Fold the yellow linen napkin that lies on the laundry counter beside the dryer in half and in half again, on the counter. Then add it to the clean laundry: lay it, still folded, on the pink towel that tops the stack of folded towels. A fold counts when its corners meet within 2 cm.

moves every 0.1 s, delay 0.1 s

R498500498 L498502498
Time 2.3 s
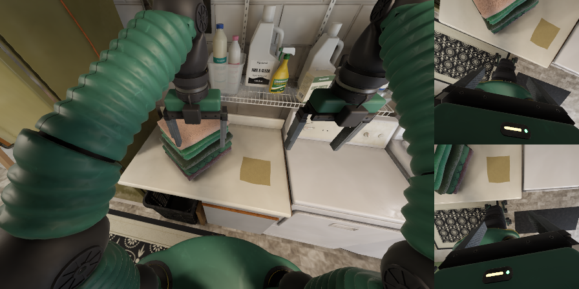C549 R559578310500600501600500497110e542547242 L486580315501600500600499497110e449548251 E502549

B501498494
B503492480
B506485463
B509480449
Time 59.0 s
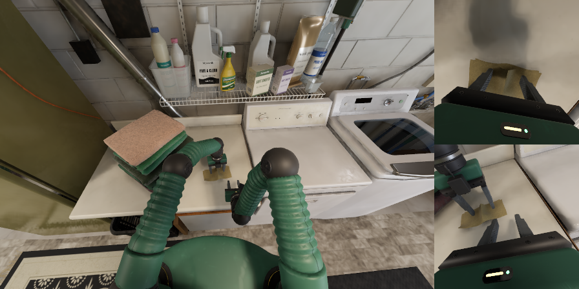C549 R518699346497557582600499503044e532585300 L495711370500600500598500519072e459604310 E502549

L498501498500500500528
L498502498
L498503498
hold
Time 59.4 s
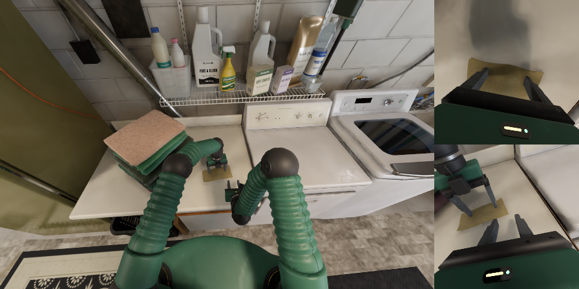C549 R518699346498557582600499503044e533585300 L495712370500600500598500519100e459604310 E502549

hold
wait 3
R509496498497505505512
R521492495494509509500
R532487493492510511500
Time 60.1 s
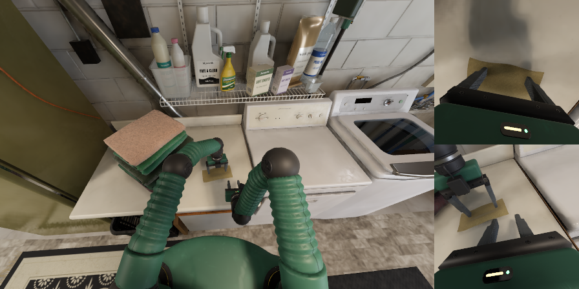C549 R521698345499560580600504499056e537581298 L495712370500600500598500519100e459604310 E502549

R538484492492510511500
R539484492492510511500
R534486493492510511500
R527489494492510511500
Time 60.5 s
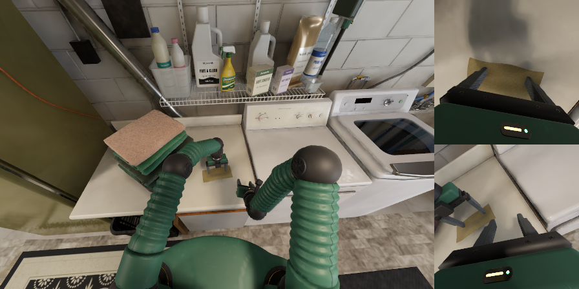C549 R537692342499568573597519483056e550567286 L495712371500600500598500519100e459604310 E502549

R520491495492510510500
R510495498495506507500
hold
hold
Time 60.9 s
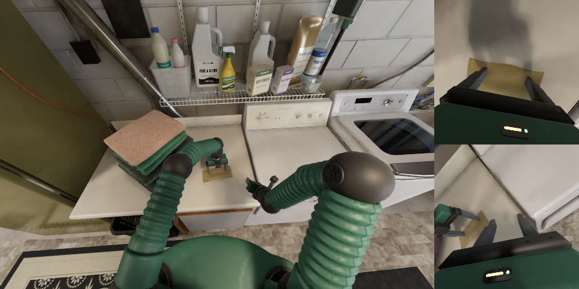C549 R545688341498574567591529471056e554562279 L494712371500600500598500519100e459604310 E502549

hold
R497501500
hold
L499503498
L499503496
L499502493
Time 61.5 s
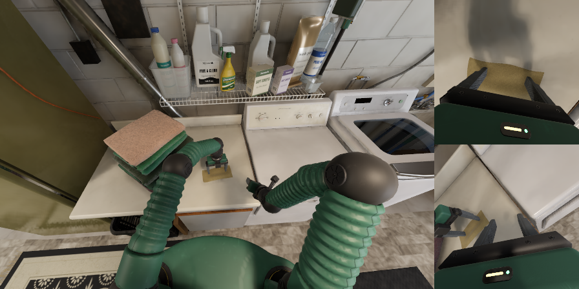C549 R545688341498574567591529471056e554562279 L495712371500600500598500519100e459604310 E502549

L500502490
L500503488
L500503487
L499502486
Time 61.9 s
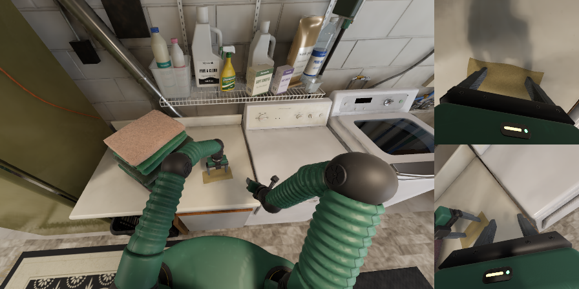C549 R545688340498574567591529471056e554562279 L495712367500600501598500519100e459601309 E502549

L499502487
L499503489
L499503493
hold
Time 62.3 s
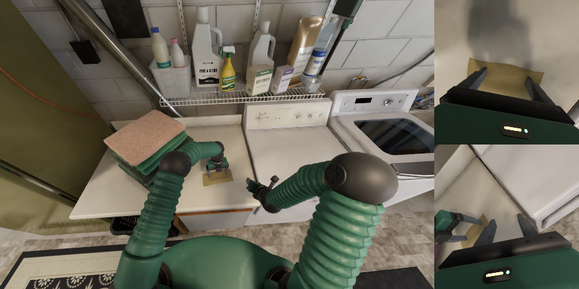C549 R545688340498574567591529471056e554562279 L495712364500600501598500519100e459598308 E502549

hold
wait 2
L499503494
L499503490499501499500
L499503485499502499500
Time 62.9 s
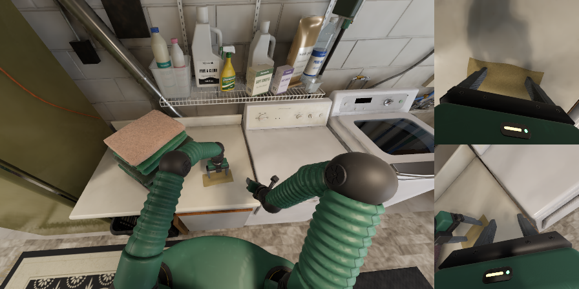C549 R545688340498574567591529471056e554562279 L496712362500600500598500518100e459597308 E502549

L499503482500502500500
L500503477500502500500
L500502472
L500502469499501499500
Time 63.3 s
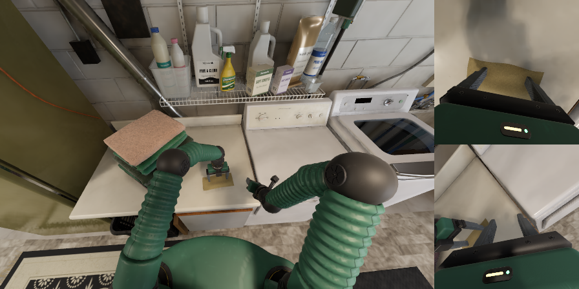C549 R545688340498574567591529471056e554562279 L496712354500600501599500516100e459591305 E502549

L501503469499502499500
L501503469
L501503468499501500500
L500502468500501500500
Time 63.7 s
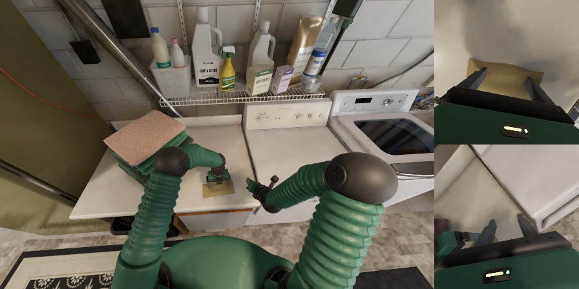C549 R545688341498574567591529471056e554562279 L497712342500600501599500514100e461585301 E502549

L500502468500502500500
L500503469499502499500
L500503471
L500503474499501500500
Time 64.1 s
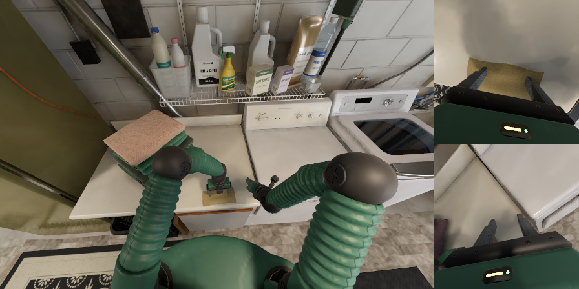C549 R544688341498574567591529471056e554562279 L498712330500600501599500511100e463579297 E502549

L500502479499502500500
L500502483
L499503487500502499500
L498503490
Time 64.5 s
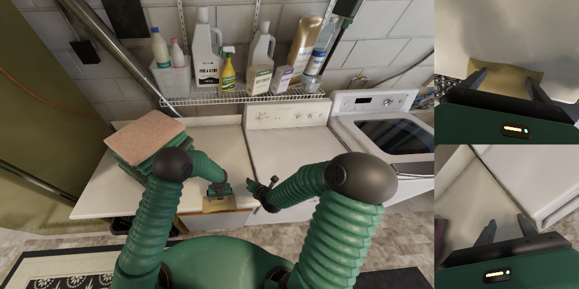C549 R544688341498574567591529471056e554562279 L498712324500600501600500509100e465577294 E502549

hold
L498503497499500500500
hold
hold
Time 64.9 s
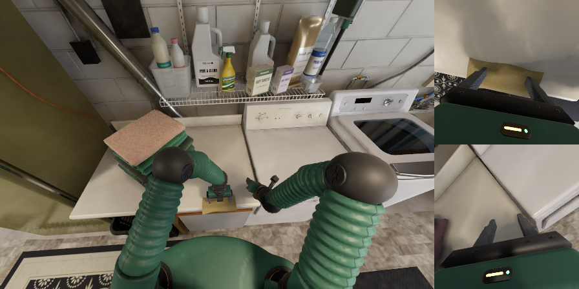C549 R544688341498574567591529471056e554562279 L498712323500600500600500508100e465577294 E502549

hold
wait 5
E504500
E520500
E547501
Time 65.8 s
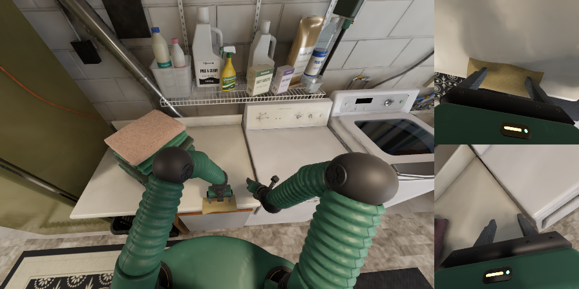C549 R547688340499574567591529469056e555562278 L500712323500600500600500506100e466577295 E503549

E579501
E608501
E633502
E649502
